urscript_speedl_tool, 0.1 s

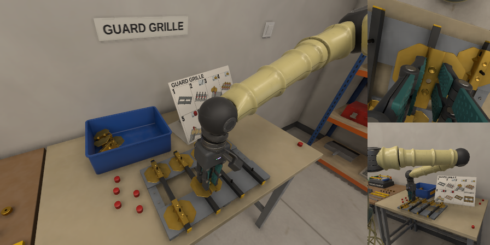R 78 439 318, 0 100 1, -87 0 -49, 20. Base. Camera 555, 1 58 81, 100 -1 0

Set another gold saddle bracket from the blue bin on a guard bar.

speedl(in_tool([0.029, -0.004, 0.092, 0.00, 0.00, 0.00]), a=5)
rq_move(254)
set_base([0.000, 0.000, 0.00])
